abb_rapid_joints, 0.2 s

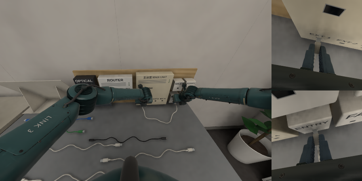R joints 92 50 -120 83 -112 37 -130, 610 -334 846, 53 0 -85, -1 -100 0, 12. L joints 84 -9 -113 54 -114 57 -102, 609 -77 846, 52 0 -85, 0 -100 0, 12. Torso joints 392. Base. Camera 116 -4 1334, 80 -4 -60, -5 -100 0
T_ROB_R: MoveAbsJ [91.8,49.7,-120.0,82.7,-111.9,37.2,-130.1], vmax, fine, tool0;
T_ROB_R: g_MoveTo 11.5;
T_ROB_L: MoveAbsJ [84.4,-8.9,-113.3,53.9,-114.3,57.3,-102.4], vmax, fine, tool0;
T_ROB_L: g_MoveTo 11.5;
Set_torso [391.5];
Set_base [0.0,0.0,0.0];

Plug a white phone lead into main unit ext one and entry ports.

T_ROB_R: MoveAbsJ [91.4,49.0,-119.8,81.1,-110.7,36.9,-131.3], vmax, fine, tool0;
T_ROB_R: g_MoveTo 0.1;
T_ROB_L: MoveAbsJ [83.8,-9.6,-113.1,51.6,-113.7,56.9,-104.1], vmax, fine, tool0;
T_ROB_L: g_MoveTo 0.0;
